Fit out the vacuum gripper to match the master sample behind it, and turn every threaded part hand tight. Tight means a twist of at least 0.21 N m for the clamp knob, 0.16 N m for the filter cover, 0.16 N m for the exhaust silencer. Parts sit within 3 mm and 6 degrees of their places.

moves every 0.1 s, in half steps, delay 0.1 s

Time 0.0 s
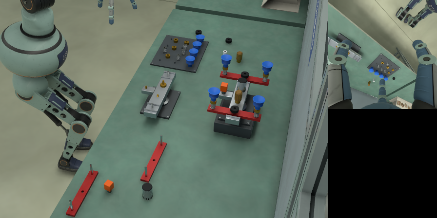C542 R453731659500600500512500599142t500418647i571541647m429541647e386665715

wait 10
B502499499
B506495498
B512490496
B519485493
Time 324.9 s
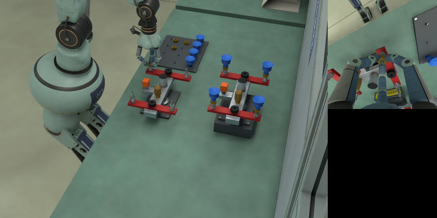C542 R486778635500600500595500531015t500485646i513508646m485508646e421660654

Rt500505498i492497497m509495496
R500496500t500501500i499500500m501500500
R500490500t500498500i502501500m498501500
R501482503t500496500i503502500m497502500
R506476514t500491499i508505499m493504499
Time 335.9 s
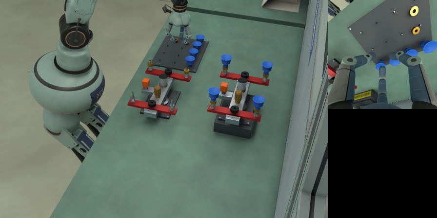C542 R517781685500600499597500524036t500474646i522513646m477513646e451669663

R493542613502504501500
R493538596
R496532572503502499500
R500522543
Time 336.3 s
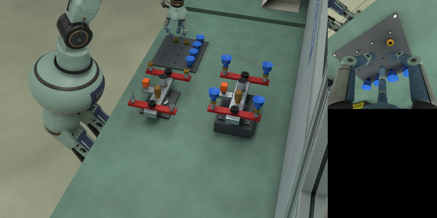C542 R515789708500600499598500522036t500474646i523513646m477513646e457674673

R499516524
R500510513
R502506505
hold
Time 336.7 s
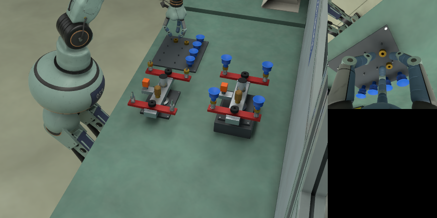C542 R515792713500600500598500522036t500474646i523513646m477513646e459675675

R500500500
hold
hold
R500510500
R499518497
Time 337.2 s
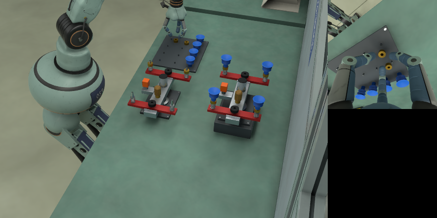C542 R515793713500600500598500522036t500474646i523513646m477513646e459675675

R499522497
R501520498
R500520500
R498520499
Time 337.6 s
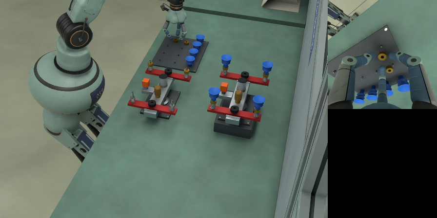C542 R515797713500600500598500522036t500474646i523513646m477513646e461677676

R500514500
R500506500
R500502500
hold
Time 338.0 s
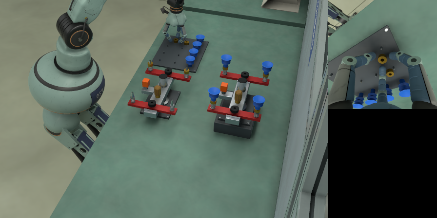C542 R515800713500600500598500522036t500474646i523513646m477513646e462678677

hold
R500502500t500505500i497498500m503498500
R500502500500502500500
Rt500505500
Rt500505500i497498500m503498500
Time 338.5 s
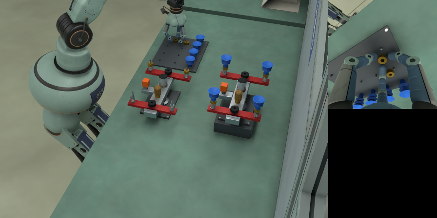C542 R515800713500600500598500521029t500479646i520512646m480511646e463678677

Rt500505500i497498500m503498500
Rt500505500m503498500
R500502500t500505500i497498500m503498500
Rt500505500i497498500m503498500
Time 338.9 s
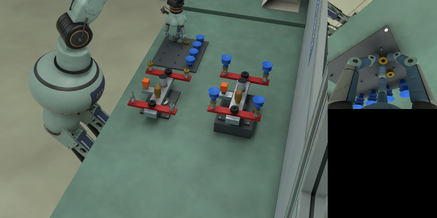C542 R515800713500600500598500521020t500485647i517510646m483509646e463678677

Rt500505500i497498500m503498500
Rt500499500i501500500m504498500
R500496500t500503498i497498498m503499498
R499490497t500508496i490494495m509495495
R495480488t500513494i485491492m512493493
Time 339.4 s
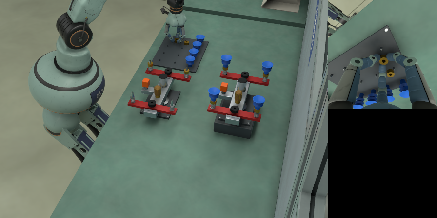C542 R515800713500600500598500521018t500486647i517510647m485508647e462678677

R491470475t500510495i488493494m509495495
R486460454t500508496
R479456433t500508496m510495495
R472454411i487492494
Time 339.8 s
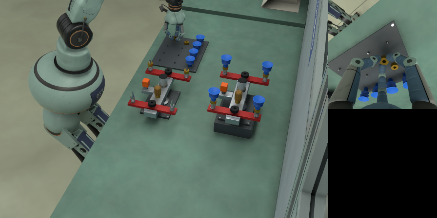C542 R512792705500600500598500521015t500488646i516510646m485507645e455672669

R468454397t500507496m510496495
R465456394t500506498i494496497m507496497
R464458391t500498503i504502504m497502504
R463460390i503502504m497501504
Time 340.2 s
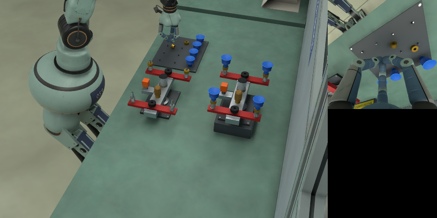C542 R506784686500600501598499521000t500494643i507504642m493504642e444666660

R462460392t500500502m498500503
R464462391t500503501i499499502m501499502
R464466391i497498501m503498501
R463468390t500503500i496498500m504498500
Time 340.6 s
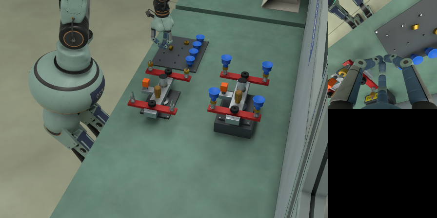C542 R498774658501600501598499521003t500494647i510506647m491505647e425660653

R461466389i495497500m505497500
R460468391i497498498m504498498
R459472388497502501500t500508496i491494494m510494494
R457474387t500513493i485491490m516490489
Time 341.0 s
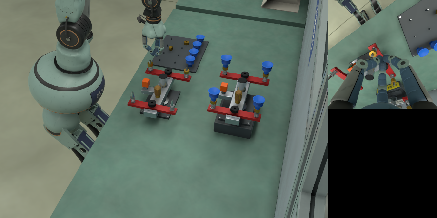C542 R489767634501600501598499521000t500494647i508505647m493505648e417659656

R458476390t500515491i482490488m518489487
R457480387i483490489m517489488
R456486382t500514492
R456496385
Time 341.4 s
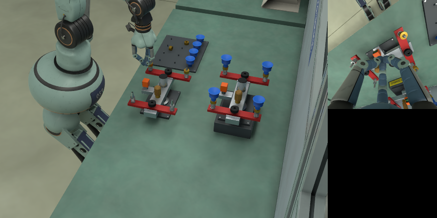C542 R481762613501600501598499520000t500495647i506505646m494504647e418659657

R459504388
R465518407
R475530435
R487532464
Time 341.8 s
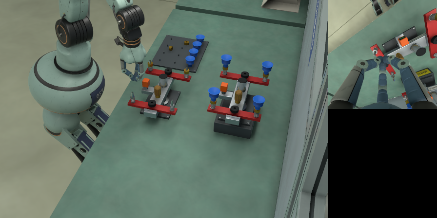C542 R472763590501600501598499520000t500495647i506505646m494504647e426661651

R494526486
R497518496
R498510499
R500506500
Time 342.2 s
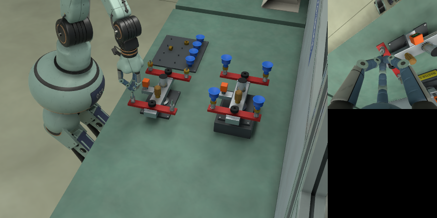C542 R470769585500600501598500520000t500495647i506505646m494504647e429662647

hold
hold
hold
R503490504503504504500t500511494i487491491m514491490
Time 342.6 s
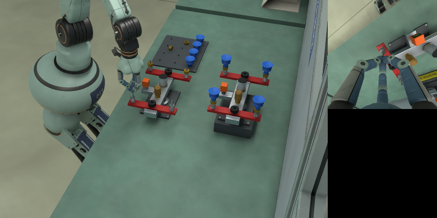C542 R470770585500600500598500520000t500495647i506505646m494504647e429662646

R507480513503508506500t500498498i499498496m502498496
R516478533504508509500t500485500i512506500m488506499
R527482557506510510500t500481500i517509500m483509500
R542488583505514512500t500481501
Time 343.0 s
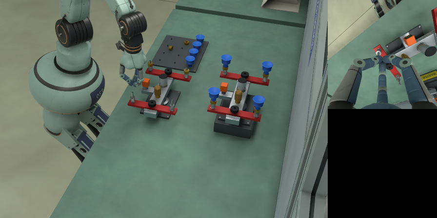C542 R474765592494600503599505513015t500484646i514508645m487508645e428661649

R554496605506514514500
R556506613508516515500
R557512615508518515500
R558516618509518518500
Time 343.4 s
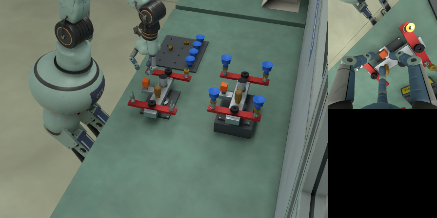C542 R484765613484599507599515503037t500473647i523513646m477513646e429661650

R558520618509520518500
R559524616508520520500
R557524615508520520500
R553526614508520520500
